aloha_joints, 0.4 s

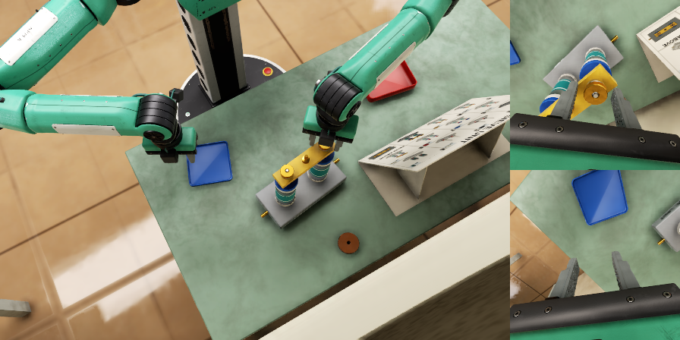R joints 75 74 -76 129 -94 92 87, 429 -337 240, -1 0 -100, 52 85 0, 47. L joints 84 14 -85 90 -96 94 29, 582 -23 248, 0 0 -100, 72 70 0, 48. Torso joints 652. Base. Camera 875 -342 1155, -33 15 -93, 51 86 -5
[1.475, 0.252, -1.479, 1.562, -1.668, 1.632, 0.505, 0.44, 1.301, 1.284, -1.334, 2.256, -1.639, 1.602, 1.510, 0.43, 0.652, 0.000, 0.000, 0.000]

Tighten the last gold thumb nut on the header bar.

[1.476, 0.251, -1.479, 1.560, -1.667, 1.634, 0.505, 0.39, 1.301, 1.284, -1.334, 2.256, -1.639, 1.602, 1.510, 0.43, 0.652, 0.000, 0.000, 0.000]
